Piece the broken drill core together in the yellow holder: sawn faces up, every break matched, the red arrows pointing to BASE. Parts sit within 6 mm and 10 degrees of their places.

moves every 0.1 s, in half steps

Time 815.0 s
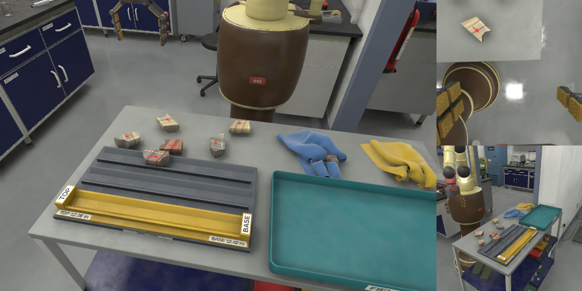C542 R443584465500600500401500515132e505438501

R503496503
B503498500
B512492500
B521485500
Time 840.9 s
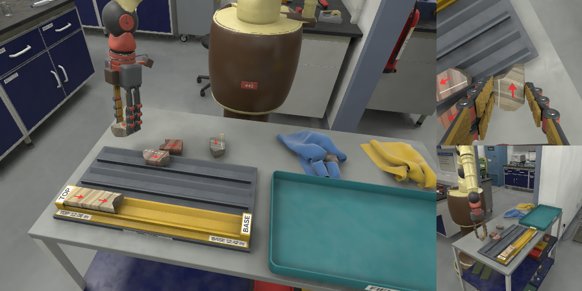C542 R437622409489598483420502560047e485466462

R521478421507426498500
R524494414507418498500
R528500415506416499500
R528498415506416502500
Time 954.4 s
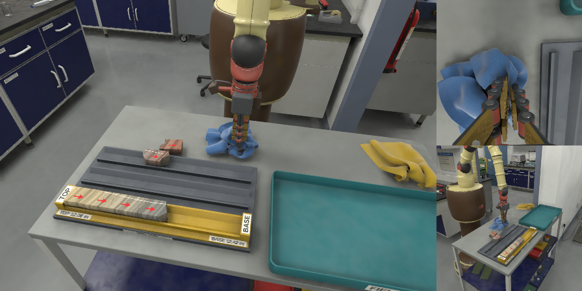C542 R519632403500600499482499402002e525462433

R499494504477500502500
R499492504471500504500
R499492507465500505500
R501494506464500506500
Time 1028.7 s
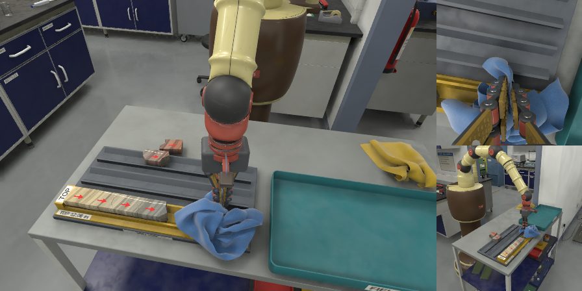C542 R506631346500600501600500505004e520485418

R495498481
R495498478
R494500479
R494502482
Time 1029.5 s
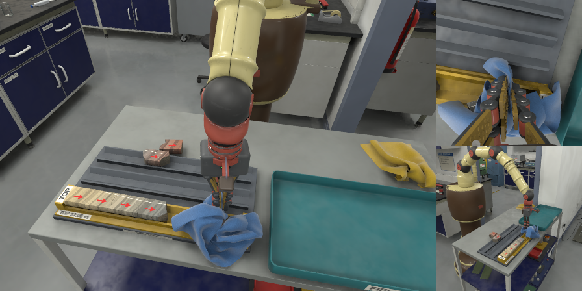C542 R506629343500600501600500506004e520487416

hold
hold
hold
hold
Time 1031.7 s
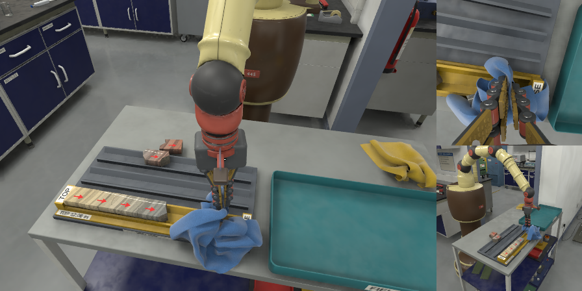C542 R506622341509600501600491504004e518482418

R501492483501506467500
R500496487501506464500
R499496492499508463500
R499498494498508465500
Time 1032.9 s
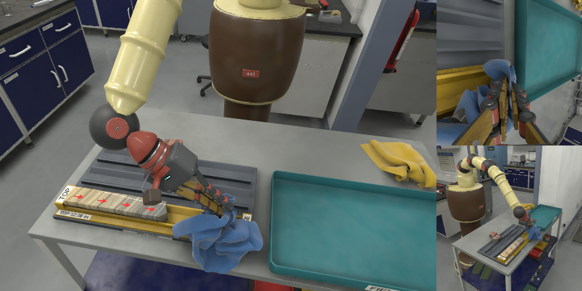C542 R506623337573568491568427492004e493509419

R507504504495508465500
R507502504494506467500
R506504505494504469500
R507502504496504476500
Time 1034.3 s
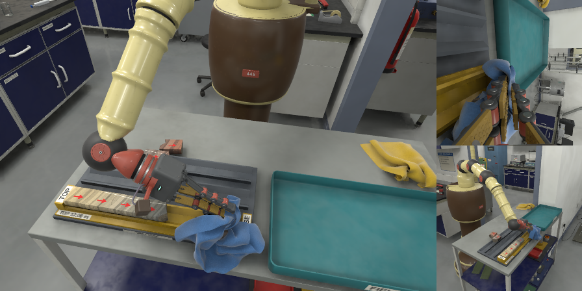C542 R508624337588546485545411492004e487527421

hold
R503496503
hold
hold
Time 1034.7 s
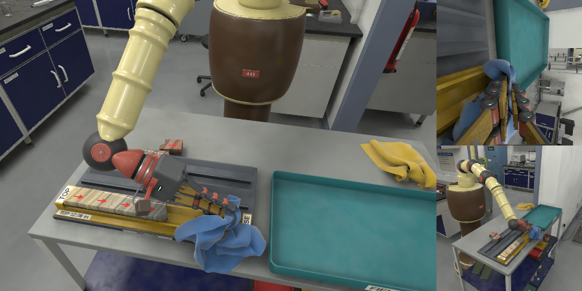C542 R508624337588546485545411492004e487527421

R499484502500500497500
R494472498498498496500
R490474487498494496500
R491488477500488497500
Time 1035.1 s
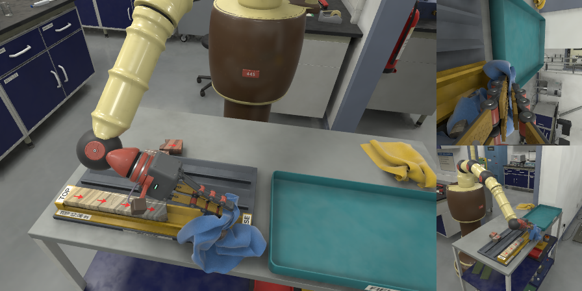C542 R506621335589544486544410494004e487529421

R496502476501490496500
R503506487500494497500e516650518
R506504502e513610519
R508500512498500499500e509566515
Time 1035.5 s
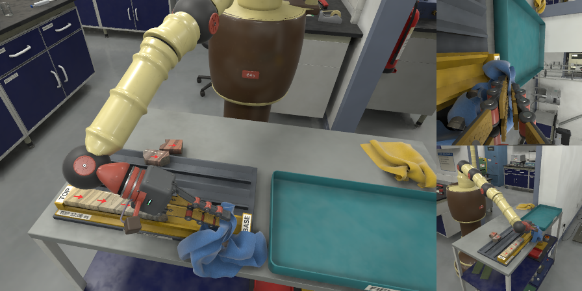C542 R505623330590543492543410496004e489553423

Re503534505
hold
R508494512
hold
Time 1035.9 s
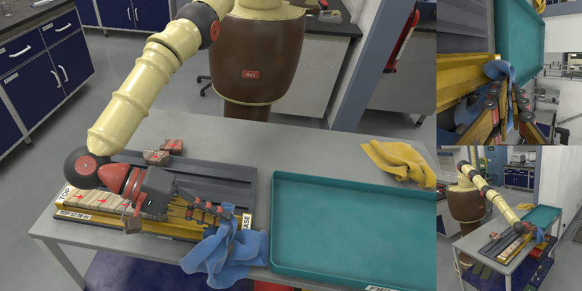C542 R505623331590543492542410496004e490556424

hold
hold
hold
R506488508500500503500e499484494
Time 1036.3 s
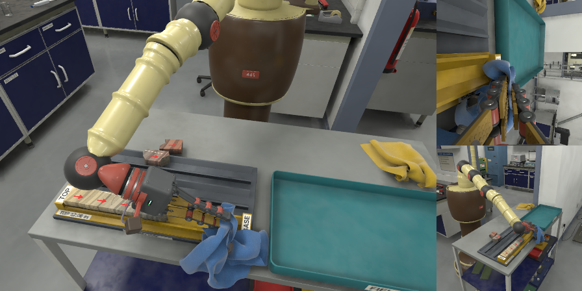C542 R505623331590543492542410496004e490556424

R508484509501502506500
R510480516499502507500
R512476520501504511500
R512474520503504515500
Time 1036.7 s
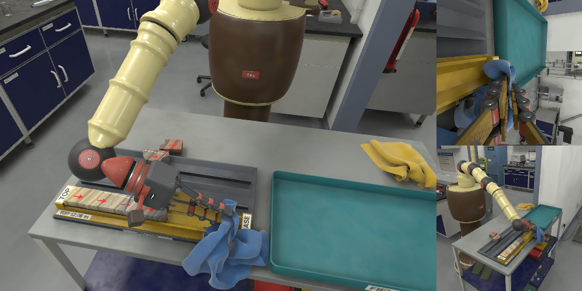C542 R506621332588546489546411495004e489537421

R511470514502504520500
R510474510503502525500
R509476502504498529500
R509480495506494533500
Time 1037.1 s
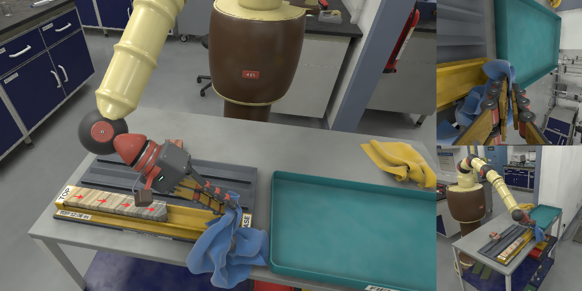C542 R508617334579560488560420492004e492516421

R509484492505492535500
R508484491504492537500
R506482489504492537500
R506482489502492535500
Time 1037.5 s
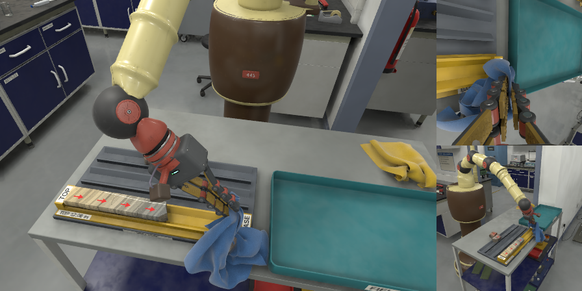C542 R509614332562578495578438493004e500504419

R506482492503492534500
R508480491503490534500
R507478488501490534490
R507478488501490534500
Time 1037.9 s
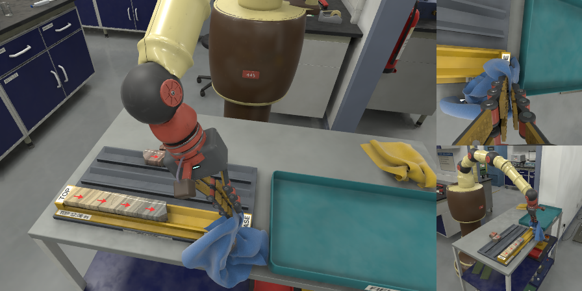C542 R510612329544590499590456497004e509495418

R506478489501490534500
R506476487499490536500
R505474484498490534500
R505472484499490533500
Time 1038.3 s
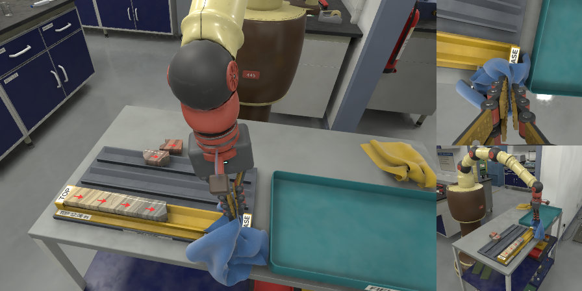C542 R511608326521598501598479504003e518489417

R504472485499490530500
R503468490497492523500
R502466494497494516500
R500462500
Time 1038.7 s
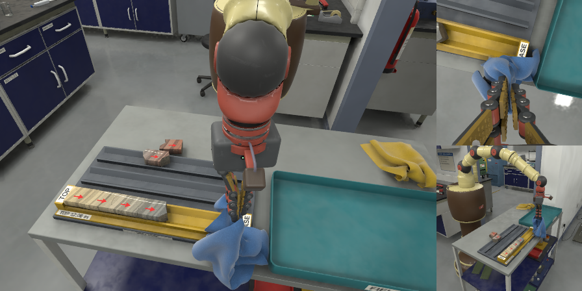C542 R512602322501600500599499511003e525485417

R497458503
R492460509500502500500
R489466514
R484476523500502500500
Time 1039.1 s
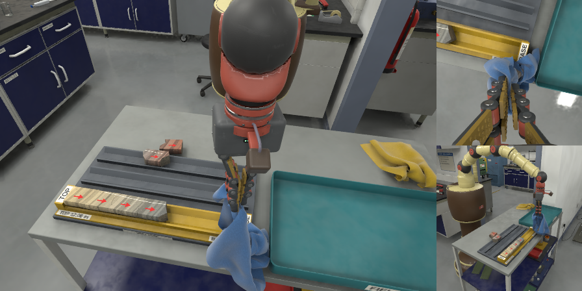C542 R511595323500600500599500510003e525480419

R479488529501504498500
R476496529500504500500
R476498529500504500500
R476498529502504501500
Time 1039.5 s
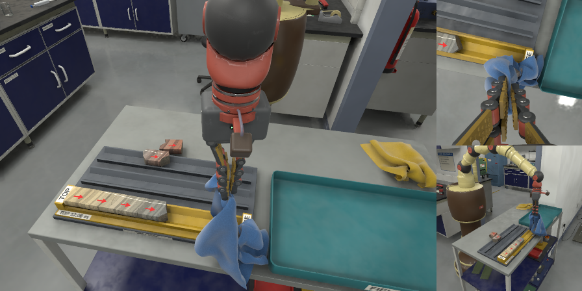C542 R507594329500600500600500508003e523475422

R476496529500504500500
R474498528500504500500
R473498530
R473498530500504500500
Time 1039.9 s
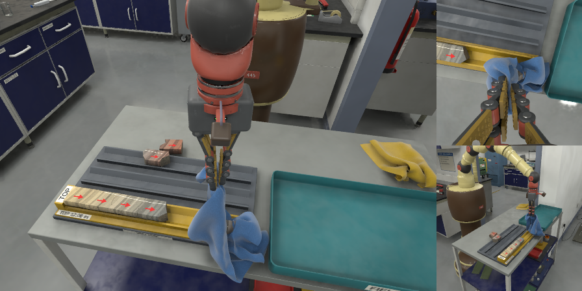C542 R502594334501600500600499505003e520472425

R476498529
R479498529502504501500
R481498526
R489498517
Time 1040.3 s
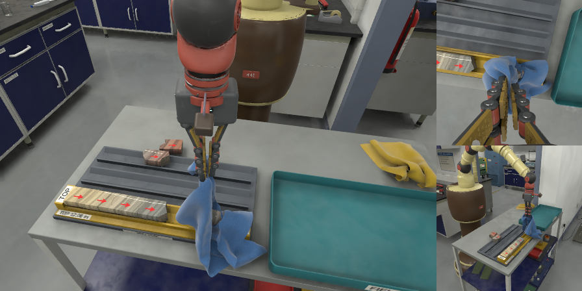C542 R497595339500600501600500503003e518470427

hold
hold
hold
hold
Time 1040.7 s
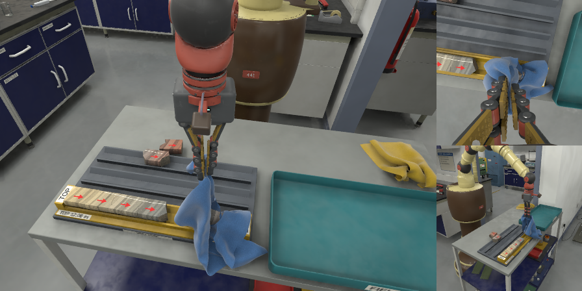C542 R497595340500600501600500503003e518470428

R497494503497502500500
R495494503
hold
hold
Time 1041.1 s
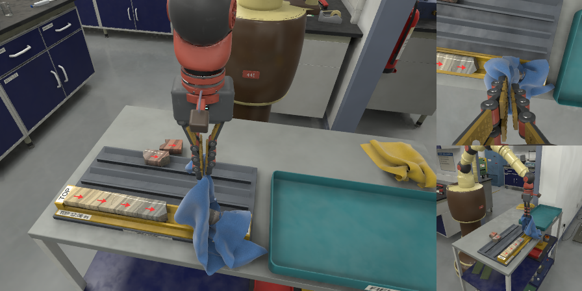C542 R496595340500600500600500502003e518469428

hold
hold
hold
R500494503
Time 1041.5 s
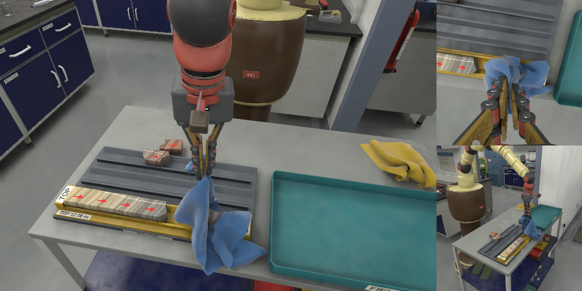C542 R496595340500600500600500502003e518469428

hold
R500500503
R500510503
R502520504
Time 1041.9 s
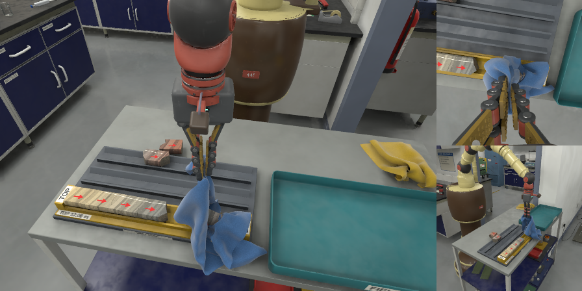C542 R496596340500600500600500502003e518470428

R503522503
R502522501
R500522503
R502524504
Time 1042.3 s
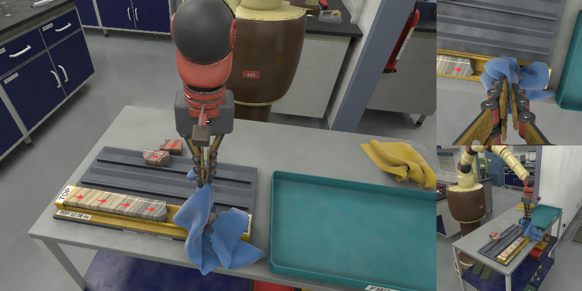C542 R496601340500600500600500502003e517473426

R503522503
R503520500
R501518498
R502518501
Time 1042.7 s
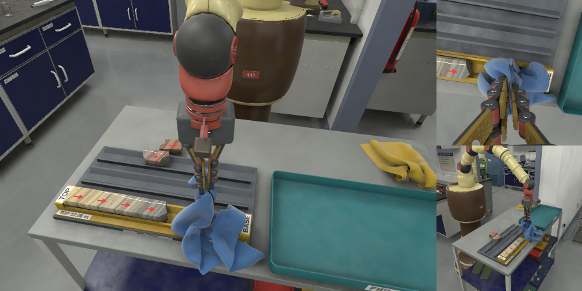C542 R497606340500600500600500502003e517476425

R500518503
R500512503
R500504503
hold
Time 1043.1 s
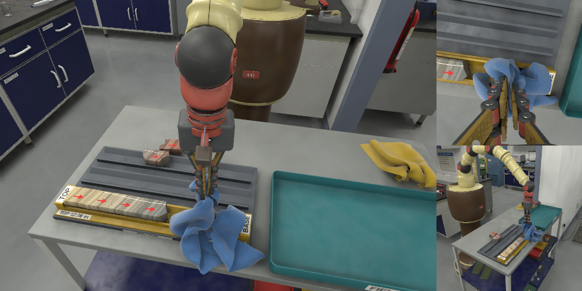C542 R497610340500600500600500502003e517478424

hold
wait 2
Re498518493
Re498520496
Re500522497
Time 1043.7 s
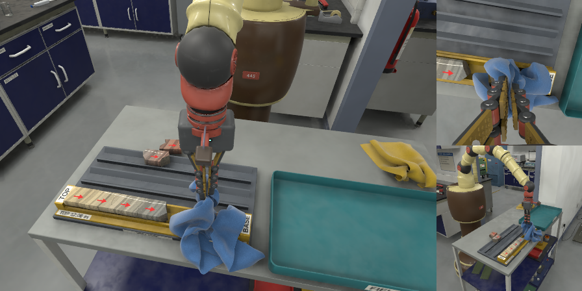C542 R497610340500600500600500502003e517479424

R500492503e500522497
Re500522497
Re498524496
Re498524496
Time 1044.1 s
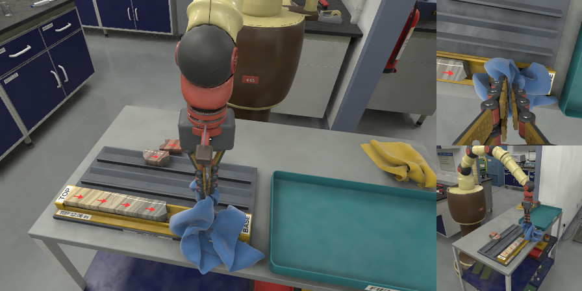C542 R497610340500600500600500502003e518480425

Re498524496
Re498522496
Re499522494
Re498522493
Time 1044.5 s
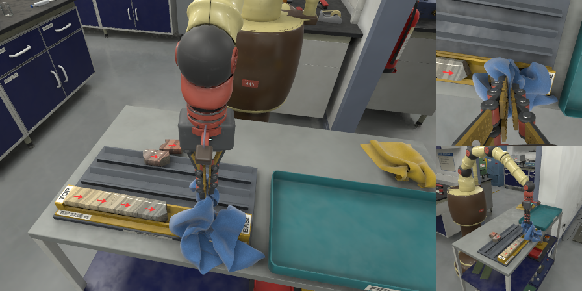C542 R497610340500600500600500502003e518482427

Re498522493
Re498520493
Re498520493
Re498520493
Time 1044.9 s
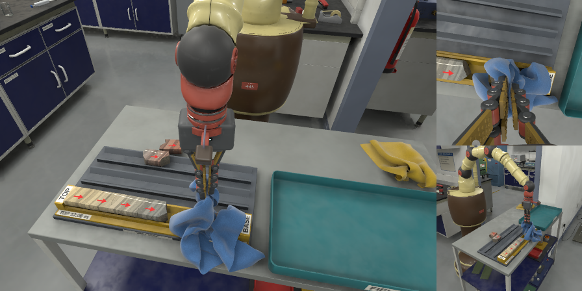C542 R497610340500600500600500502003e518483427

Re498520493
Re498520493
Re498520493
Re498520493
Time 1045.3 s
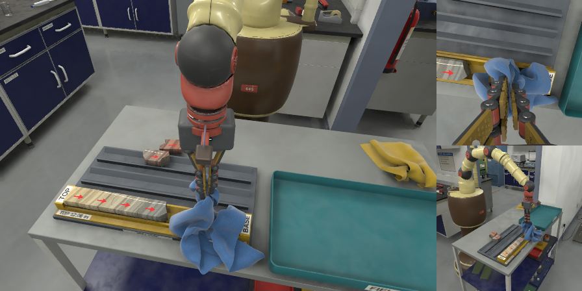C542 R497610340500600500600500502003e518485428

R499498502e498520493
Re498520493
Re498518493
Re498516493
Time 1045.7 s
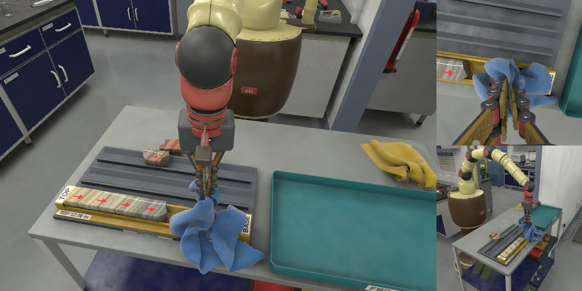C542 R497610340500600500600500502003e519486428

Re499516492
Re499516492
Re499516492
Re499516492
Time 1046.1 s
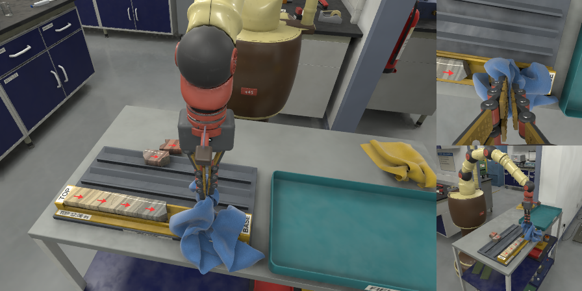C542 R497610340500600500600500502003e519486429

Re499516492
Re499516492
Re499516492
Re499516492
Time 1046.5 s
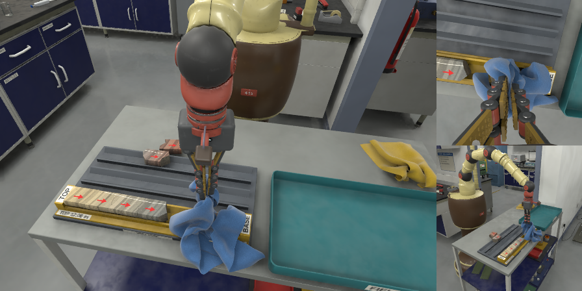C542 R497610340500600500600500502003e519487429

Re499516492
Re499516492
Re499516492
R500498503
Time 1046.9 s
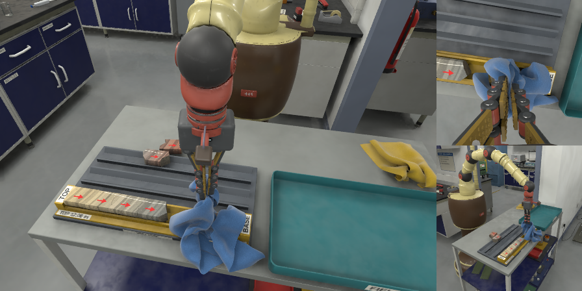C542 R497610340500600500600500502003e519487429

hold
hold
hold
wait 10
R502500501499500494500
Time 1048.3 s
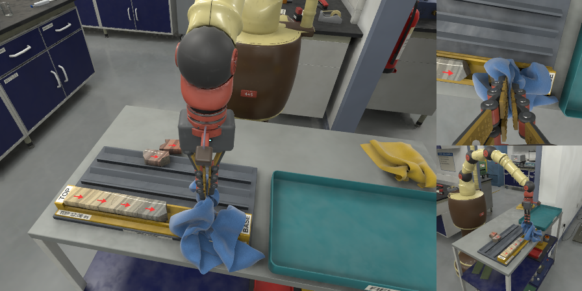C542 R497610340501600500600499502003e519487429

R503502500500502487500
R503504500501504477500
R505504497498504470500
R505506497499504466500
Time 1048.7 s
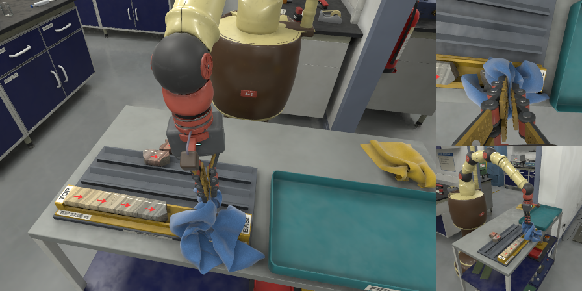C542 R499612339517599500599483499003e514491428

R507508498499506463500
R503508497499508463500
R501508498498508465500
R500506497496508463500
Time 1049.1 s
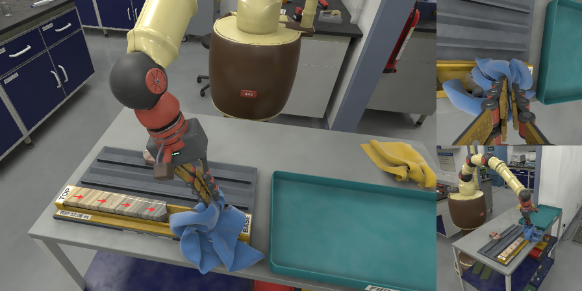C542 R499614338541591498591459495003e505498426

R501506498496508463500
R500506497496508463500
R501508498496508463500
R503510500496506463500
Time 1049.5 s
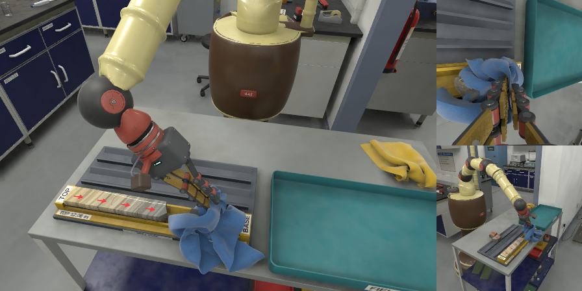C542 R499616337563578494577437491003e497509425

R504510498495506465500
R506510499494506464500
R506508502494506464500
R504508501494506464500
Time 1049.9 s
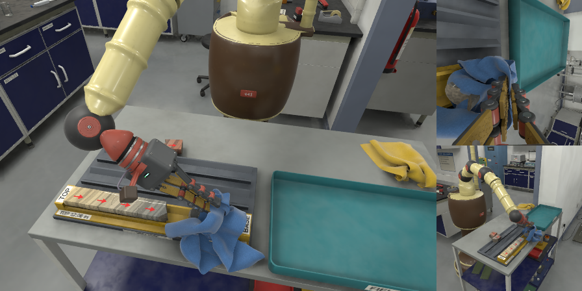C542 R500619337578562489561421491003e489522424

R504508498494506467500
R507510501496504473500
R509510502498504480500
R512512505499502489500
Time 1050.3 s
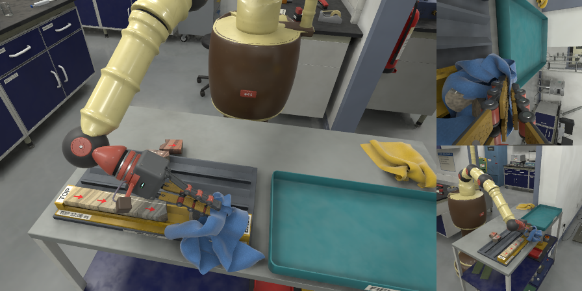C542 R500622336588544485544410492003e485534424

R516514505
R512508505
hold
hold
hold
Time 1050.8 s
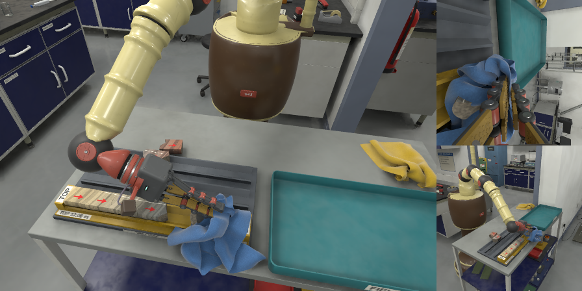C542 R502624336589544485543410492003e485536424

hold
R504498501
R506498502
hold
hold
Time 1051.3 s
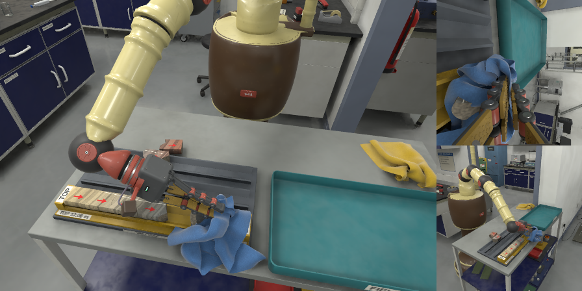C542 R502624336589544485543410492003e485536424

hold
R506498502
R510498503
R513498503
R513496500
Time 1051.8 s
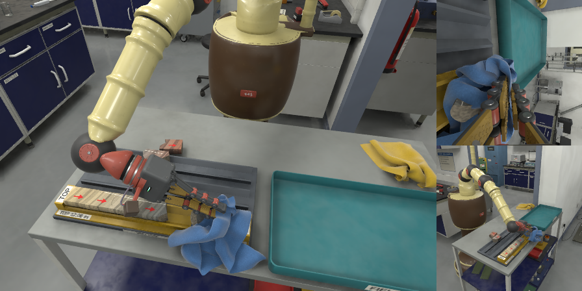C542 R503624336589544485543410492003e486535424

R513498500
R513498500
R514498501
R512496502
